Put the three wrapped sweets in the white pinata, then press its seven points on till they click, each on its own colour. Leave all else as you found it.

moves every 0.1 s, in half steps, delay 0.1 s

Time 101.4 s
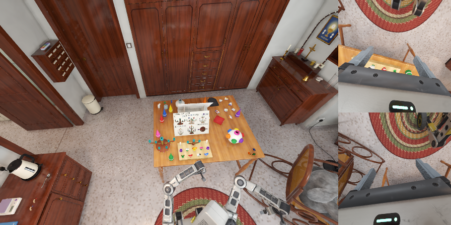C550 R678849276500600500401500485110e620797319 L543825341500600500401500484110e485800310

hold
R500494500 L500494500
R500482500e500482500 L500482500e500482500
R500466500e500464500 L500466500e500464500
R500452500e500454500 L500452500e501454498
R500448500e501454498 L500448500e504454498
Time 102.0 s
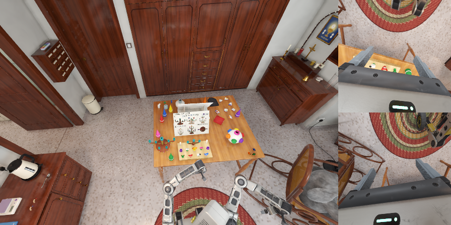C550 R678843276500600500401500485110e620793319 L543820341500600500401500484110e486796309

R500452500e500456500 L500454500e503456499
R500458500e500458500 L500458500e500458500
R500460500e500458500 L500460500e500458500
R500466500e500460500 L500464500e497462501
R500480500e501470503 L500480500e495474504
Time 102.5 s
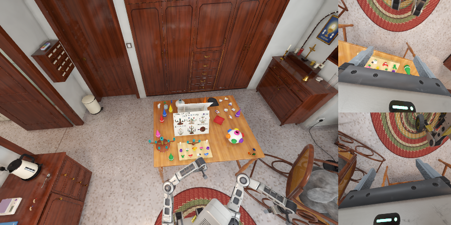C550 R678830276500600500401500485110e620779318 L543807341500600500401500484110e486782309

hold
hold
hold
hold
R499496497 L500494500
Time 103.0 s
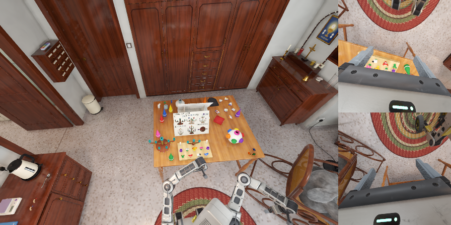C550 R678829276500600500401500485110e620778319 L543806341500600500401500484110e485781310

R493484480490502501500 L500472500e509474484
R484470459483504502500 L498446499e520450470
R478456441476506502500 L494426499e526438458
R472448431468508503500 L483418502502500501500e528438454
R465440427465510505500 L462424506506500501500e508446458
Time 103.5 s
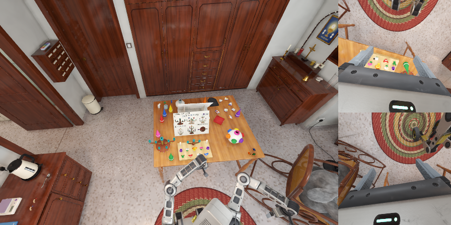C550 R675822266499599486401497488110e620778319 L542794341500600500401500484110e489772304

R459434426465512505500 L442440509509500500500e477456464
R454428430465514505500 L418464511512500502500e439460465
R449424436465514505500 L403486514515500502500e412462461
R442422444466516508500 L394506516515500502500e397478467
R438422451467518509500 L391518514515500502500e394494472
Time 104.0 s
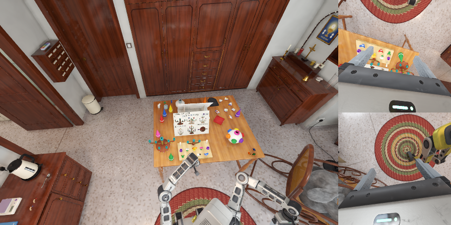C550 R661801247489588454401490504110e621781320 L520784344498599512401500484110e473759292

R433422460468520507500 L395530514514500503500
R429420467468520507500 L400536514514500503500
R424420475470522508500 L412540512512500502500
R420420482470522508500 L428538510509500500500
R417422492473524507500 L450530506506500501500
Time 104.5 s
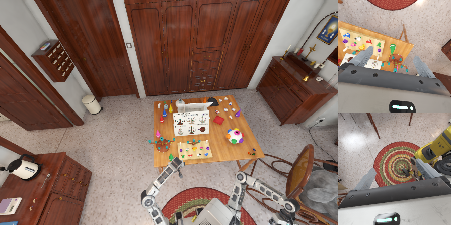C550 R641780239473571435404487526110e622784321 L495793347497597524401501485110e449764286

R413424499473526507500 L470520504503500502500
R412430510475528507500 L487510502
R409432518475530507500
R409436526478530506500e497508505
R407440534478530506500
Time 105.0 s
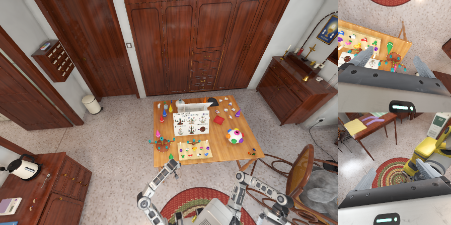C550 R617761242451553431415491552110e623786322 L491796348496597525401500485110e445766285

R406446543481530505500
R408452549482532504500 L500500500
R410458557485534503500
R412464562485534503500
R414472571487534502500
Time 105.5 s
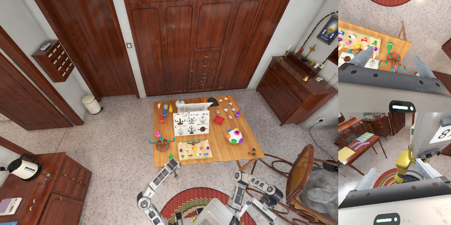C550 R595749254433542439432498573110e622788323 L491796348496597525401500485110e445766285

R415478576488534500500
R420484581489534499500
R422492584490534497500e496512507
R426498589493534496500e496512507
R430504591493534496500e497512505
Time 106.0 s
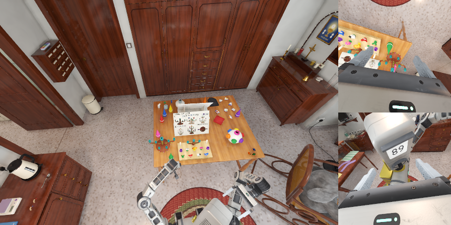C550 R571745278416538461461508592110e622791325 L491796348496597525401500485110e445765285

R437512595494536494500e500514504
R440520597495536493500
R446526598496534491500
R453532600499534490500
R459536601500534488500
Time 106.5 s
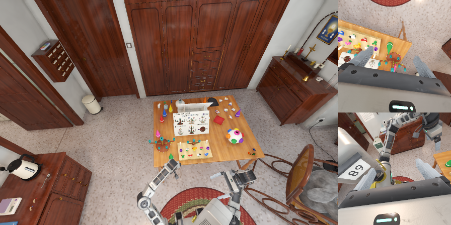C550 R555751304411544487492514599110e622795326 L491796348496597525401500485110e445766285

R463542601501534487500
R470548601502532485500
R475552601502532485500
R483558599501532482500
R489562597502532480500
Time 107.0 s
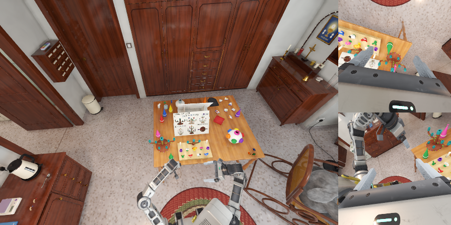C550 R548764331418556513523512597110e623799327 L491796348496597525401500485110e445766285

R497564595504530481500
R500566592505528480500
R505562581505526480500
R505554567504522481500
R505538549502516488500
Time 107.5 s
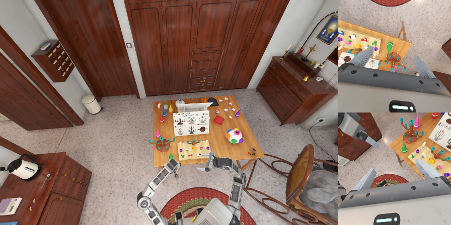C550 R548781354435569533547502588110e623802327 L491796348496597525401500485110e445766285

R503524532502510492500
R501512514502506497500
hold
hold
hold
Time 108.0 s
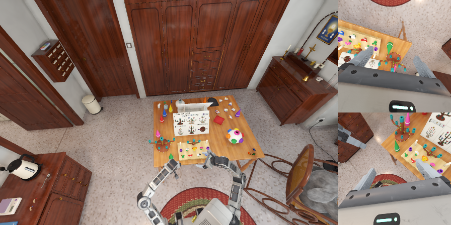C550 R548784358440571537552500586110e623803327 L491796348496597525401500485110e445766285

B500500498
B501500492
B502500483
B503500474
R502500501 B504500466
R503500499 B504500458
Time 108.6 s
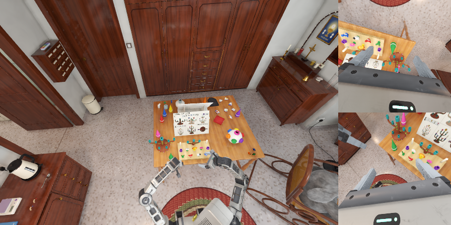C550 R557784359442571541558500582110e629803322 L499796352498597525400500492110e449766293

L502500501 B505500450
B506499442
B507499436
R502500501 L502500501 B507500431
B508500427
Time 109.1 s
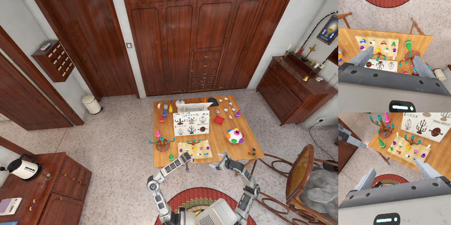C550 R579784356451571551573500569110e642803308 L521796361503597525401500511110e459766310

B508499423
B509499420
R503500499 B509499418
B509500417
B509500417
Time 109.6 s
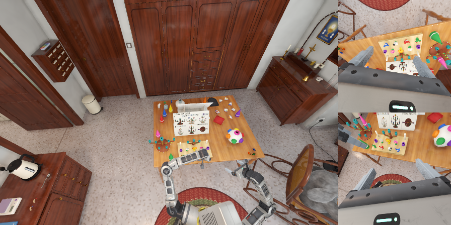C550 R615784342470571564591500542110e659803274 L561796366511597523410500543110e488766339

B508499418
B508499420
B508499423
B508500427
B507500432
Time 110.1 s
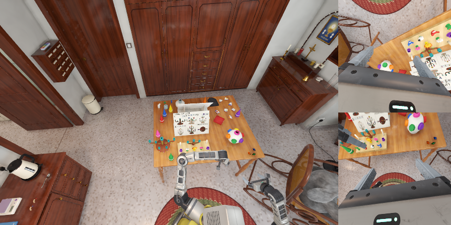C550 R639784322489571570599500516110e664803248 L594796359516597519424500565110e513766351

B507500437
B506499444
R499500502 B505499451
B504500459
B504500467
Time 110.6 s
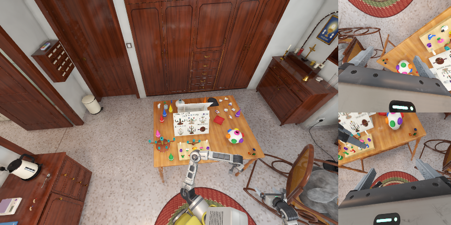C550 R654784302504571571600500495110e662803223 L618796348520597516440500580110e539766358

L499500502 B503500476
R499500502 L499500502 B502500484
hold
B505500503
L499500502 B513500514
